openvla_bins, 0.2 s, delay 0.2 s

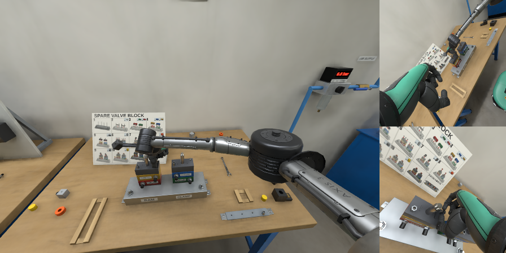R -144 157 585, 1 86 52, -1 -52 86, 6, tips 18 32 107, 18 62 108, 7 44 66, -9 41 59, -22 40 53. L -355 70 178, 0 85 52, -40 47 -78, 12, tips 17 -28 106, 17 -67 108, 6 -44 74, -10 -40 66, -21 -39 59. Base. Camera 600, 1 -85 -52

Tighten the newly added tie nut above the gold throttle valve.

127 128 129 127 69 92 7 128 126 128 128 129 129 128 128 128 128 128 128 128 128 128 128 128 128 128 128 128 33 128 128 128 128 128 128 128 128 128 128 128 128 128 128 128 128 128 128
